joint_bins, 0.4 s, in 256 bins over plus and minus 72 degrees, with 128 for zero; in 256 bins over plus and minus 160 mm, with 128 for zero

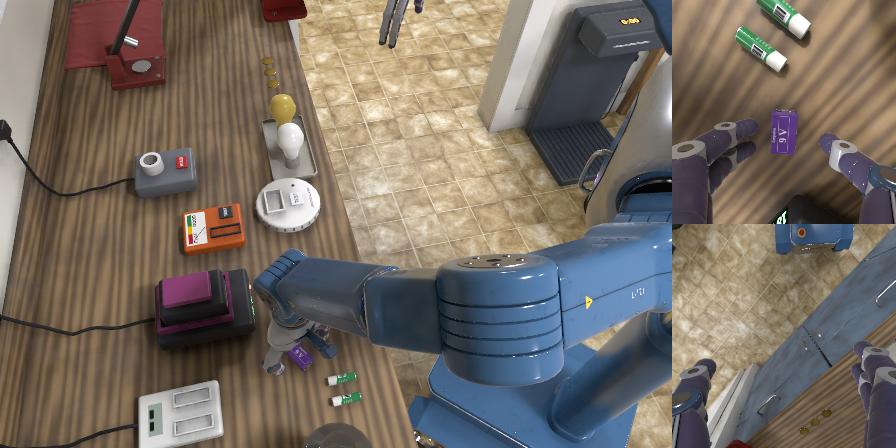R joints 133 0 63 0 -69 -90, 659 -225 1114, 0 0 -100, 0 100 0, 126, tips 0 -75 146, 12 74 147, -12 74 147. L joints 143 54 99 -60 -47 -93, 478 468 934, 0 0 -100, 22 98 0, 59, tips 0 43 146, 12 -33 147, -12 -34 147. Torso joints 780. Camera 252 718 1760, 31 -50 -81, -85 -53 1

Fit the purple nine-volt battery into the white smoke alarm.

128 128 128 128 128 128 255 128 128 128 128 128 128 128 128 128 125 127 127 129 131 127 86 128 122 128 128 130 128 128 132 128 128
